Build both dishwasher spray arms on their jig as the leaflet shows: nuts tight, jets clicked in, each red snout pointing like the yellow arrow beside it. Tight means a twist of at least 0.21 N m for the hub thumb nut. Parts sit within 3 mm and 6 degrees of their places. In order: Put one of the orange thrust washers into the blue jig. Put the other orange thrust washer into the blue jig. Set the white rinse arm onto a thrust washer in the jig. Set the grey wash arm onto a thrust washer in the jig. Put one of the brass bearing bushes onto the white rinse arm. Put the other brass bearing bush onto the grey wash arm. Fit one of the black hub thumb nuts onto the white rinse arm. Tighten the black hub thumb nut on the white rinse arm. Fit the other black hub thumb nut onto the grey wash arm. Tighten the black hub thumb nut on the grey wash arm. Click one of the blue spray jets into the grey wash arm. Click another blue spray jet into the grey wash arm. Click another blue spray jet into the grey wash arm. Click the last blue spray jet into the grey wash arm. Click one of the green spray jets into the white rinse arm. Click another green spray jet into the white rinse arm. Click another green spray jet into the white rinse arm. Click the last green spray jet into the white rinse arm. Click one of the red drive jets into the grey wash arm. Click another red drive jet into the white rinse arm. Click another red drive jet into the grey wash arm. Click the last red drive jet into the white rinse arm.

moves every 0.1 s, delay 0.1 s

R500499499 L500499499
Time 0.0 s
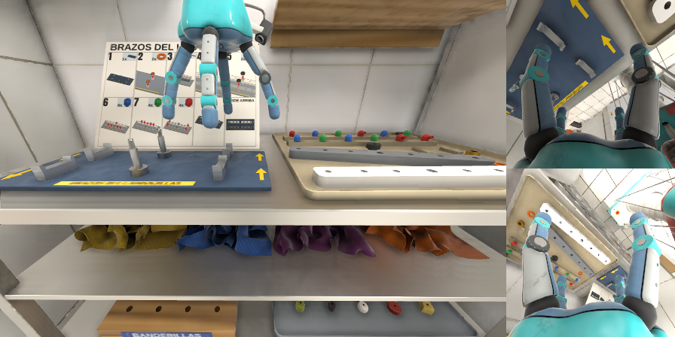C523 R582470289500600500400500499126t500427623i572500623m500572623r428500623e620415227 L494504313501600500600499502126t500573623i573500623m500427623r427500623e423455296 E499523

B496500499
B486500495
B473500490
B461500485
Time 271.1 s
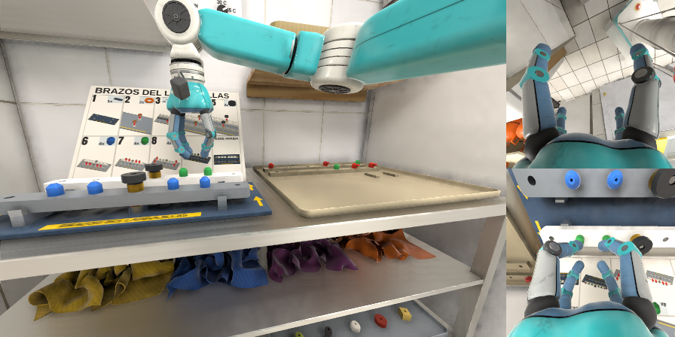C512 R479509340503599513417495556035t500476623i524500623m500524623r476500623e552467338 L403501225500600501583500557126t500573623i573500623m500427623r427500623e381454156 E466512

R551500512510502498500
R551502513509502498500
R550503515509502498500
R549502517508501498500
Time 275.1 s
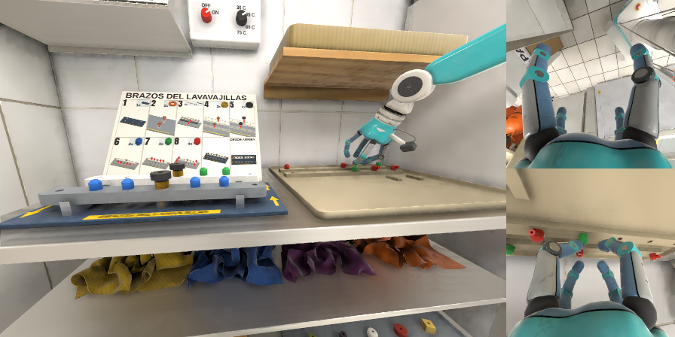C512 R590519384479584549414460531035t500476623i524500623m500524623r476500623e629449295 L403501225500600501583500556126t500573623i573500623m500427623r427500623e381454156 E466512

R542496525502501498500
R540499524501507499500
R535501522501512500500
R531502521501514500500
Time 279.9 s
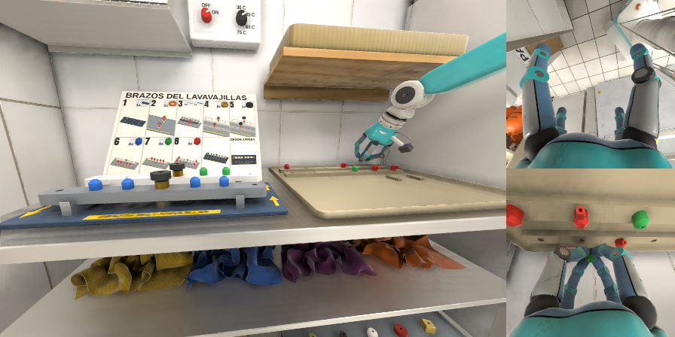C512 R595520394483583553419457541011t500488623i512500623m500512623r487500623e627452301 L403501225500600501582500557126t500573623i573500623m500427623r427500623e381454156 E466512

R450495478497495502500
R451497476497496502500
R452499476498498502500
R452501475
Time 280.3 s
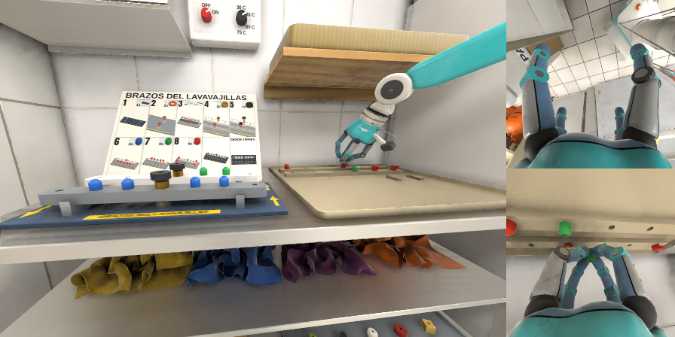C512 R573519384478584549419456538011t500488623i512500623m500512623r487500623e627453302 L403501225500600501583500556126t500573623i573500623m500427623r427500623e381454156 E466512

R452502474498501501500
R453501474498502501500
R452501475499503501500
R451500475499503500500
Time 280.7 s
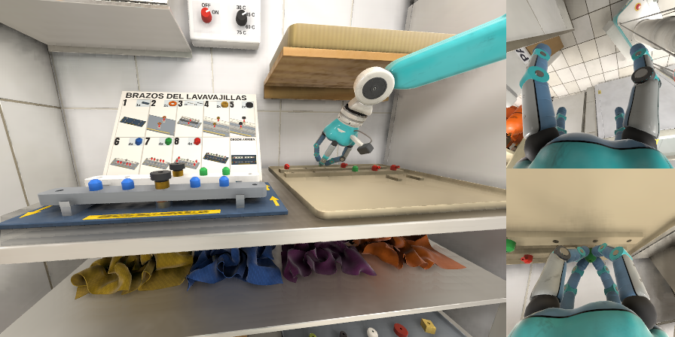C512 R555520374478585548420457541011t500488623i512500623m500512623r487500623e624456307 L403501225500600501583500556126t500573623i573500623m500427623r427500623e381454156 E466512

R451498476498504499500e476516531
R451496478497504498500
R450493480497503498500
R450492481497503498500
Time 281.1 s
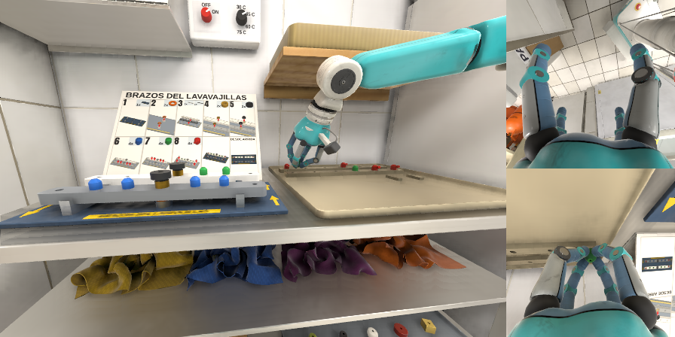C512 R530519363483587546421460547011t500488623i512500623m500512623r487500623e610465324 L403501225500600501583500557126t500573623i573500623m500427623r427500623e381454156 E466512

R449489482496503497500
R449487484495502496500
R449486485495502496500
R449486485495502497500e441500516
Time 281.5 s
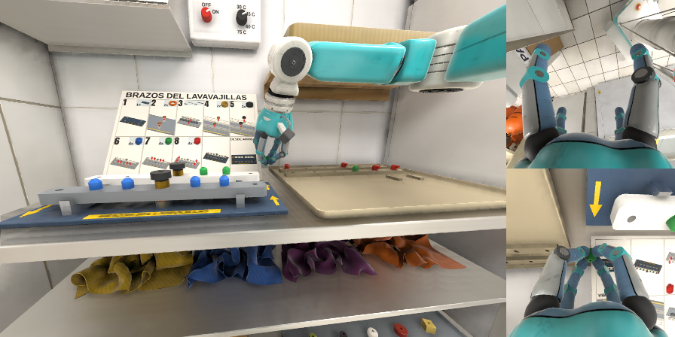C512 R510515357489590542421466552011t500488623i512500623m500512623r487500623e592469334 L403501225500600501583500557126t500573623i573500623m500427623r427500623e381454156 E466512

R450485486495502497500e441495510 Le501497500
R450485486495502496500
R449486487495502496500
R448487487494501497500
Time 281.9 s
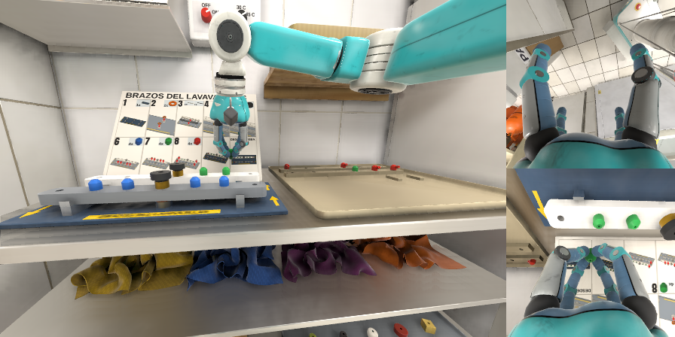C512 R485509350496594534421477557011t500488623i512500623m500512623r487500623e559467339 L403501225500600501583500556126t500573623i573500623m500427623r427500623e381454156 E466512

R449491486493501497500
R450497486492501497500r520499487
R449502485491501497500
R454509486491501498500
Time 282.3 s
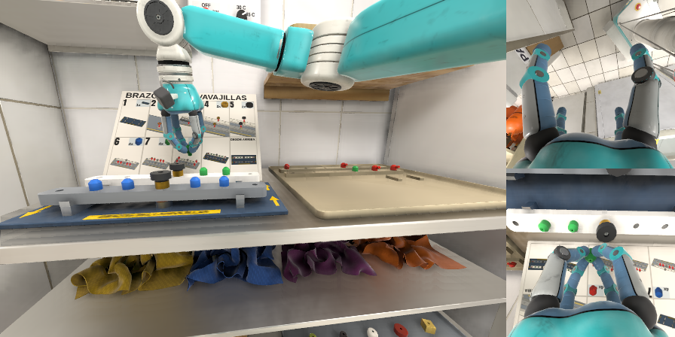C512 R463509344502598522421488561011t500488623i512500623m500513623r488500623e533467332 L403501225500600501583500557126t500573623i573500623m500427623r427500623e381454156 E466512

R461514488491500499500
R473513492493500499500
R484509494495500500500
R493504497
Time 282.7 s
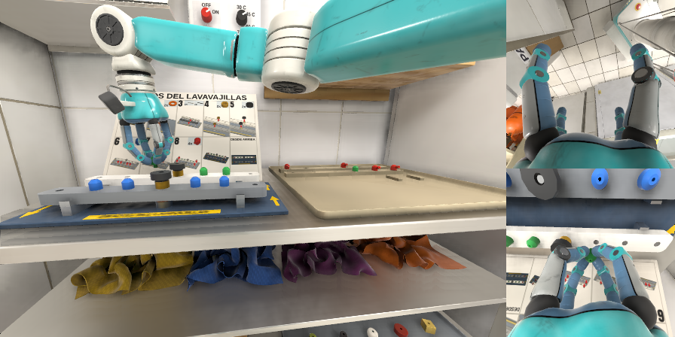C512 R450515339504599510421497562011t500488623i512500623m500513623r488500623e519470325 L403502225500600501583500556126t500573623i573500623m500427623r427500623e381454156 E466512

hold
hold
hold
hold
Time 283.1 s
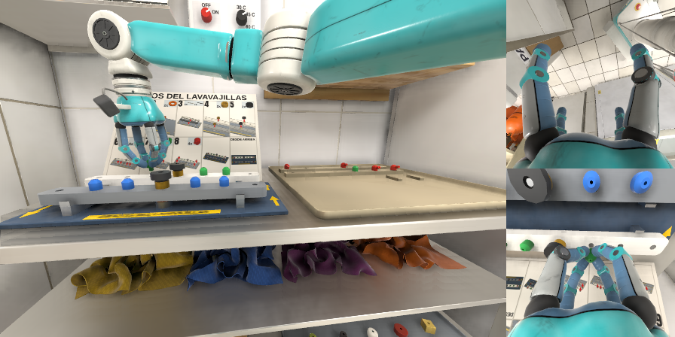C512 R449515339504599510421497562011t500488623i512500623m500513623r488500623e519471324 L403501225500600501583500556126t500573623i573500623m500427623r427500623e381454156 E466512

hold
hold
hold
R501502499499501500500
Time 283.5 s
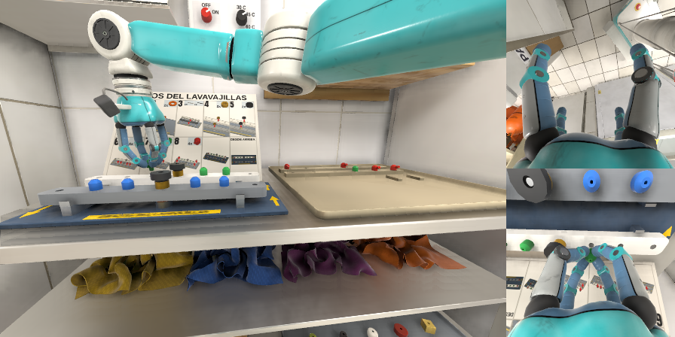C512 R449515339504599510421497562011t500488623i512500623m500513623r488500623e519471324 L403501225500600501583500557126t500573623i573500623m500427623r427500623e381454156 E466512

R501507499
R501509499499500500500
R500507499
hold
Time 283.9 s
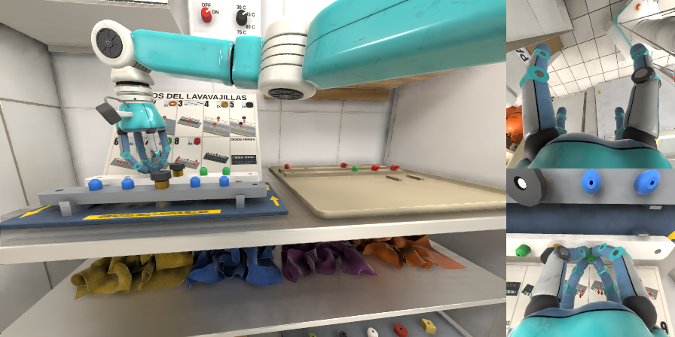C512 R449519339504600509422498562011t500488623i512500623m500513623r488500623e519473325 L403501225500600501583500557126t500573623i573500623m500427623r427500623e381454156 E466512

R501500500
hold
hold
R501502499
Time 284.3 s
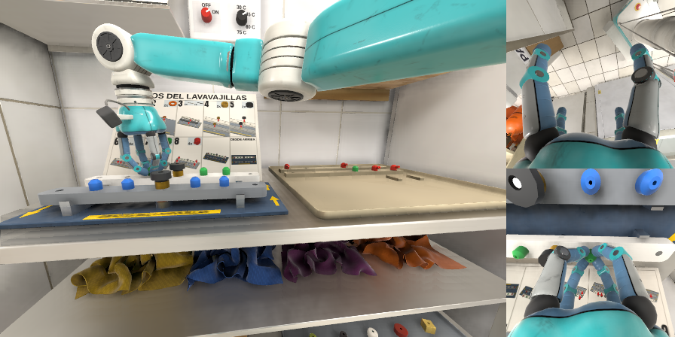C512 R449520339504600508422498562011t500488623i512500623m500513623r488500623e519473325 L403501225500600501583500557126t500573623i573500623m500427623r427500623e381454156 E466512

R501506500
R501504500
Rt500509496i486499493m500484492r515499492
R501501500t500503499i495500498m500494498r505500498
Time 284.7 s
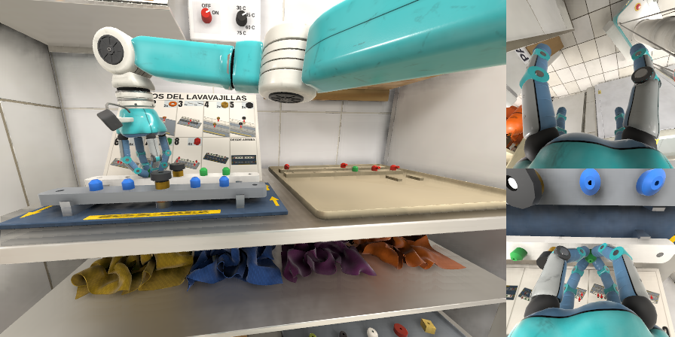C512 R449521339503600509422497562011t500488623i512500622m500513623r487500623e519474325 L403502225500600501583500557126t500573623i573500623m500427623r427500623e381454156 E466512

R501498500t500499500i501500500m500501500r499500500e500497500
R501497500e502495500
R501496500
R501494499
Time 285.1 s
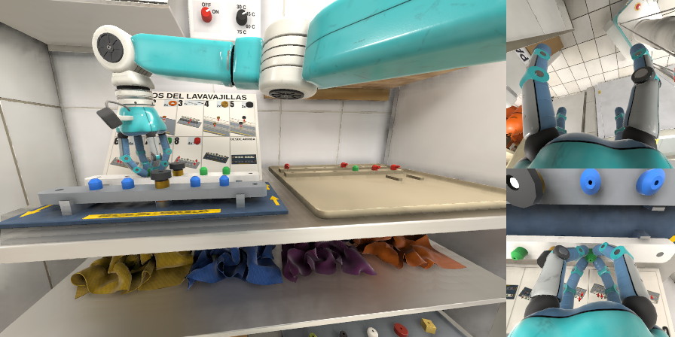C512 R449520339504600508422498562015t500487623i514500623m500515624r486500623e519472325 L403501225500600501583500556126t500573623i573500623m500427623r427500623e381454156 E466512

R501494499
hold
Ri498500499
Rm500498499
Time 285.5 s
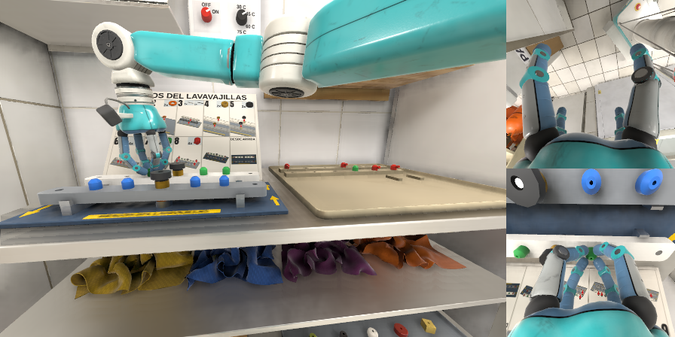C512 R450519339504600508422498562015t500487623i514500623m500515624r486500623e519472325 L403501225500600501583500557126t500573623i573500623m500427623r427500623e381454156 E466512

hold
R500496499t500496500i501500499m500502499r497500500
R501493499t500490500i509500499m500510499r490500500
R501490499t500490500i511500499
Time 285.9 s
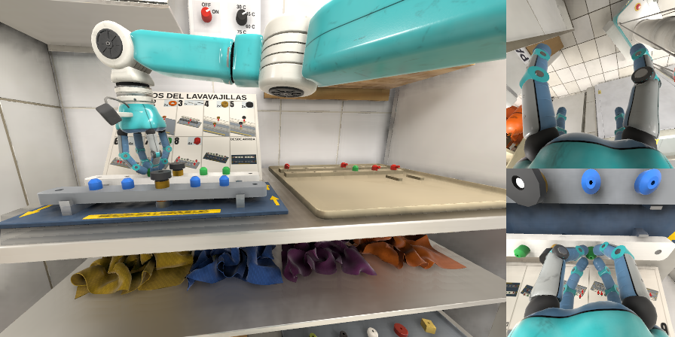C512 R450518339504600509422498562021t500483623i516500622m500517623r483500623e519471325 L403501225500600501583500557126t500573623i573500623m500427623r427500623e381454156 E466512

R501489500i509500500
R500490499i504500501
R500494499
hold
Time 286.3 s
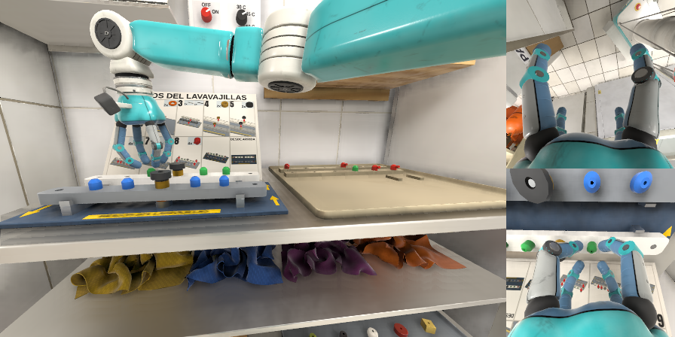C512 R449515339504600508422498562035t500476623i524500623m500525623r476500623e519470324 L403501225500600501583500557126t500573623i573500623m500427623r427500623e381454156 E466512

hold
Re501504500
Rm500499500e498512499
Re497518499 Le499502500
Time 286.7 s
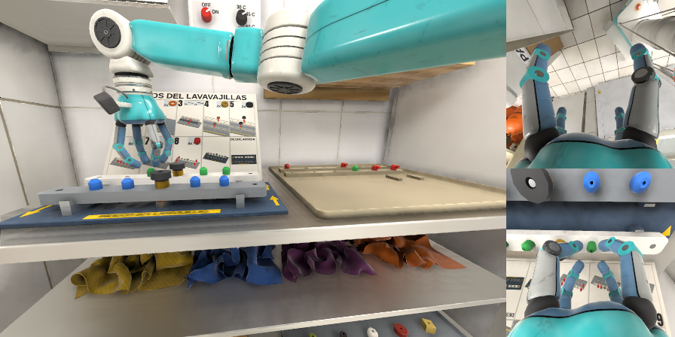C512 R449515339504600508422498562035t500476623i524500623m500525623r476500623e518473324 L403502225500600501582500557126t500573623i573500623m500427623r427500623e381454156 E466512

Re497518498
Re494520496
Re494517495
Re494517494
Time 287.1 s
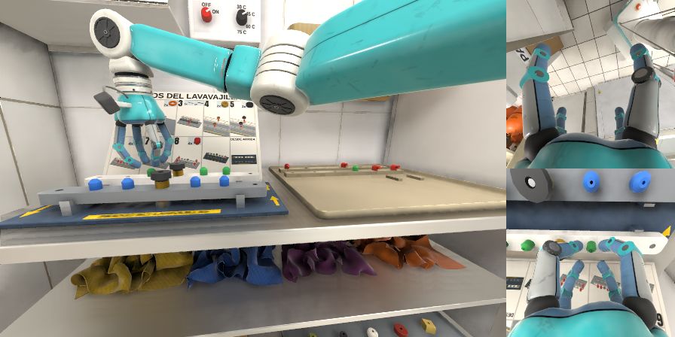C512 R449515339504600508422498562034t500476623i524500623m500524623r476500623e517479323 L403501225500600501583500556126t500573623i573500623m500427623r427500623e381454156 E466512

Re494517493
hold
hold
R501497500
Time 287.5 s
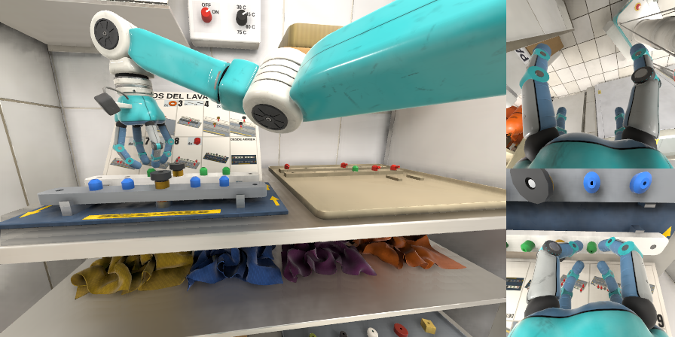C512 R450515339504600508422498562034t500476623i524500623m500524623r476500623e515485321 L403501225500600501583500556126t500573623i573500623m500427623r427500623e381454156 E466512

hold
hold
R506492500
R513487502501500500500e511497509
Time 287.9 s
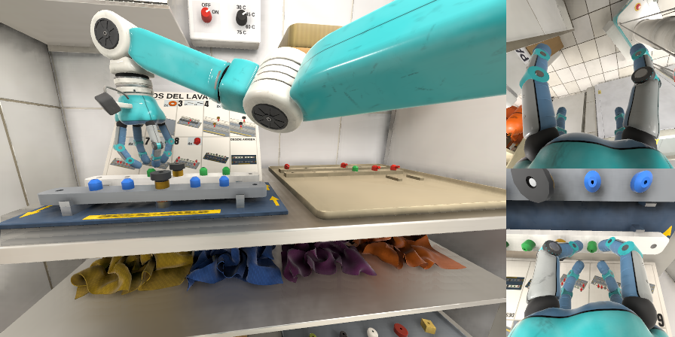C512 R450514339504600509422498562034t500476623i524500623m500524623r476500623e515484322 L403501225500600501583500557126t500573623i573500623m500427623r427500623e381454156 E466512

R526486505502501500500e528493520
R539488507504502501500e542494528
R549493508506502502500e554496530
R553499508507502502500e561493527
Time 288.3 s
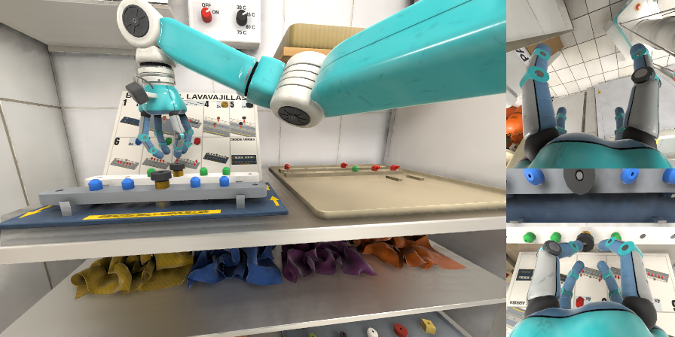C512 R466510343502599515423492563034t500476623i524500623m500524623r476500623e532482332 L403502225500600501583500556126t500573623i573500623m500427623r427500623e381454156 E466512

R555502509508502503500e564488522
R555503509507501503500e567482516
R554503509506501502500e566477509
R554503510505501502500e563480502 Le500499500
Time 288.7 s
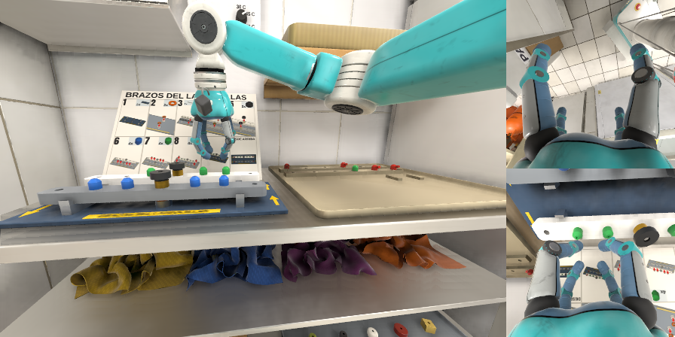C512 R489510347498596526425481564034t500476623i524500623m500524623r476500623e561473339 L403500225500600500583500557126t500573623i573500623m500427623r427500623e381454156 E466512

R553502511505501502500e561487497
R554504511505500502500
R554505510504500502500
R553503510504500502500
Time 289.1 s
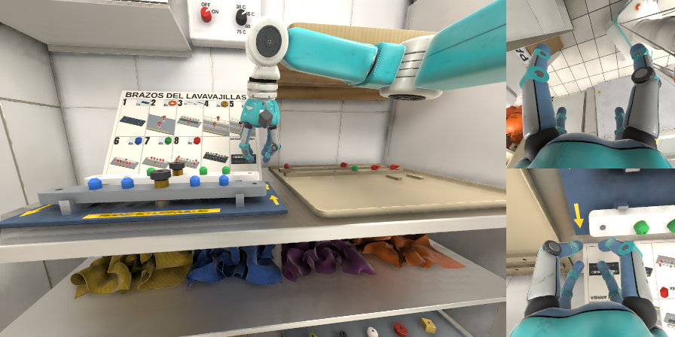C512 R510513352495594533426475562034t500476623i524500623m500524623r476500623e581471338 L403501225500600500583500556126t500573623i573500623m500427623r427500623e381454156 E466512

R553504510504500502500
R554504510505500502500
R554504512505500502500
R553504514505500502500
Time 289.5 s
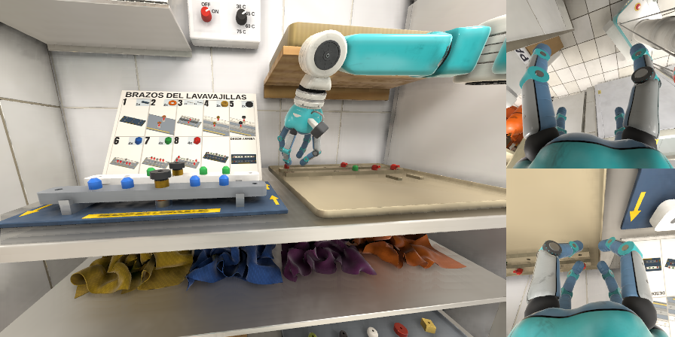C512 R536516357492591540427467560034t500476623i524500623m500524623r476500623e612465322 L403501225500600501583500557126t500573623i573500623m500427623r427500623e381454156 E466512

R551504518506500502500
R549503521507499502500
R548502525507498502500
R547502528506498501500
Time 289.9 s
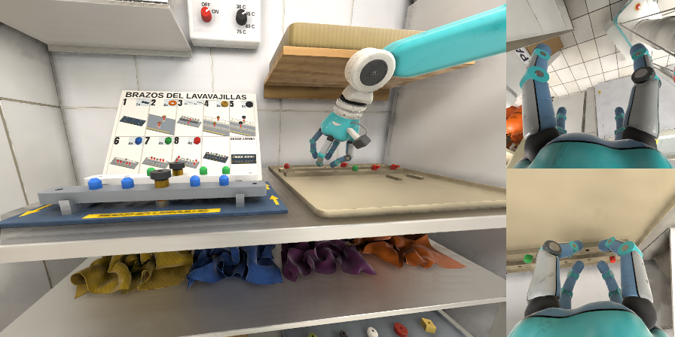C512 R555518365489587547427460556034t500476623i524500623m500524623r476500623e623456309 L403501225500600501583500557126t500573623i573500623m500427623r427500623e381454156 E466512

R546502530504498500500
R544502531501498499500
R542503528496499498500
R538503523491499497500
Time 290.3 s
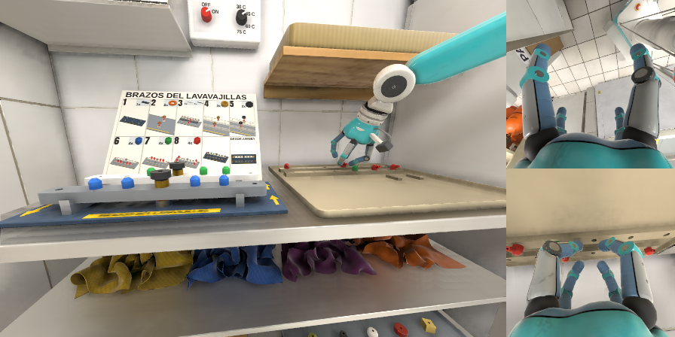C512 R578520380488587549426460553034t500476623i524500623m500524623r476500623e627450300 L403501225500600501583500556126t500573623i573500623m500427623r427500623e381454156 E466512

R529502516490499496500
R519501509491500496500
R509500503494500497500
R503499500498500499500
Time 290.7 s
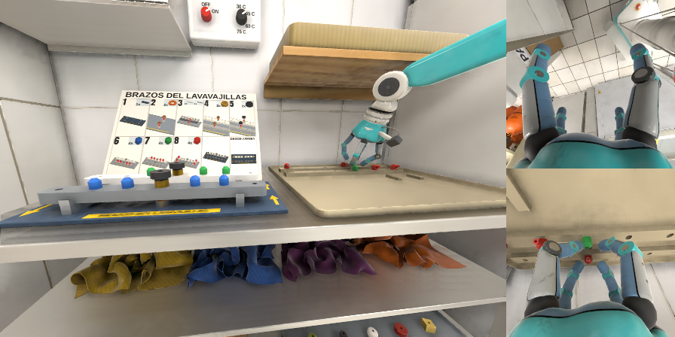C512 R587521384492593537423471557034t500476623i524500623m500524623r476500623e626453304 L403501225500600501583500557126t500573623i573500623m500427623r427500623e381454156 E466512

hold
hold
R500498500
hold
